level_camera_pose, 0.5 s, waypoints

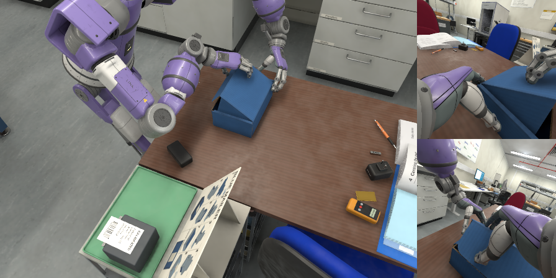R 72 893 977, 35 91 21, 93 -32 -16, 70, tips 15 3 125, 21 88 125, 4 88 125, -12 89 122. L 180 963 996, -57 70 -42, -59 0 81, 94, tips 15 8 124, 21 -102 125, 4 -101 126, -13 -102 122. Base. Camera 1771, -3 80 60, 100 4 0
R518723494535591521593468484070t500500500i500500500m500500500r500500500 L545741499443570458441500581094t500500500i500500500m500500500r500500500 B500500500

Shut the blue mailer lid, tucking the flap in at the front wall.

R519725493535591521593468484053t500508500i499496500m500497500r500497499 L545741499443570457440500580094i501502500
